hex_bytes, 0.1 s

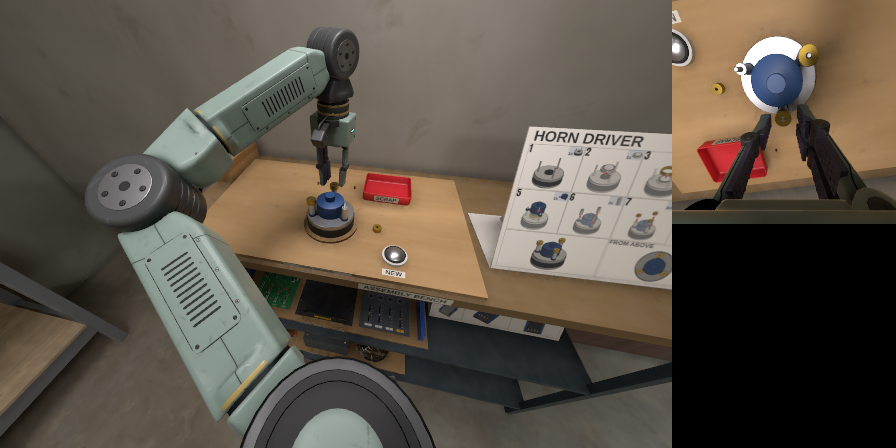R -6 308 477, 0 100 0, -93 0 37, 32. Base. Camera 437, 0 70 71, 100 0 0

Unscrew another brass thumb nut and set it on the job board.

8018008297FF8007F7BAF800800800
